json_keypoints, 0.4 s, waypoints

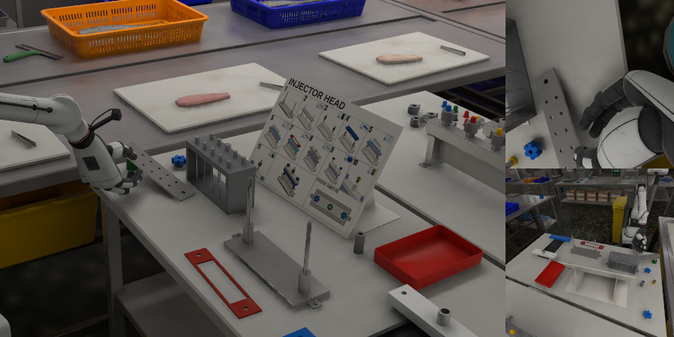R 617 12 922, 85 36 -37, -20 -43 -88, 23, tips 21 44 177, 33 89 178, 9 89 177, -14 57 94, -30 56 84. Base. Camera -355 -1415 1811, 62 63 -46, 72 -69 4
{"arm": {"points": [514.9, -31.7, 966.8, 621.7, 21.3, 941.1, 612.8, 2.8, 902.8], "thumb": [21.4, 44.0, 177.0], "index": [33.4, 88.6, 177.8], "middle": [8.8, 88.9, 177.5], "ring": [-14.4, 57.2, 93.7], "little": [-30.4, 55.9, 84.3]}, "base": [0.0, 0.0, 0.000]}

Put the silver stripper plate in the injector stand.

{"arm": {"points": [508.8, -1.3, 940.5, 628.3, 13.0, 920.7, 614.2, 10.7, 880.4], "thumb": [21.5, 44.0, 177.0], "index": [33.4, 88.7, 177.8], "middle": [8.8, 89.1, 177.6], "ring": [-14.3, 57.1, 94.2], "little": [-30.2, 55.9, 84.4]}, "base": [0.0, 0.1, 0.000]}
